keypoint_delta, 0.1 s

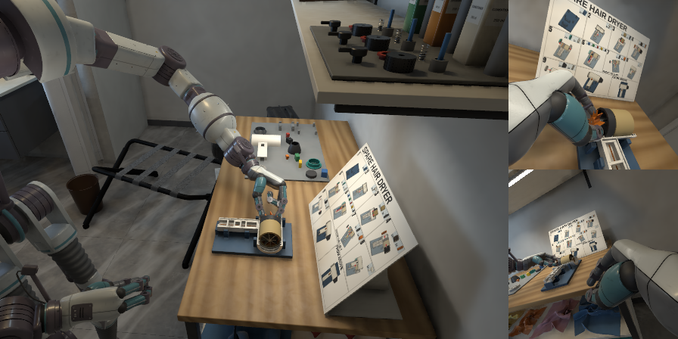R -272 661 481, 40 50 77, 92 -25 -32, 6, tips 22 45 153, 30 71 155, 6 71 154. L 64 663 745, -3 56 -83, -100 1 4, 14, tips 22 -33 153, 23 -79 154, 9 -56 78. Base. Camera 728, 1 56 83, 100 -2 0

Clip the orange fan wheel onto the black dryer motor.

R500500500496501501504499498t500501499i500500500m500500500 L500500500504501500495501500t500499500i500501501m500500500
